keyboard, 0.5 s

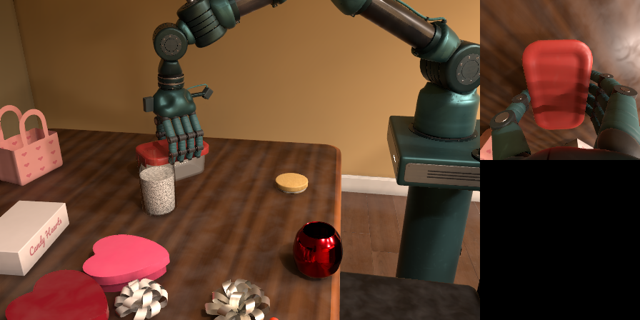R -167 430 1043, -4 100 1, 60 3 -80, 92, tips 0 -58 144, 35 53 147, 12 53 147, -12 53 147, -35 53 147. Camera 508, -1 41 91, 100 2 0

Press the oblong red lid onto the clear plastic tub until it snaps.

> f10 w1 k2 l3 x15 thumb 0 3 -1 index 0 -2 -1 middle 0 -2 -1 ring 0 -3 -1
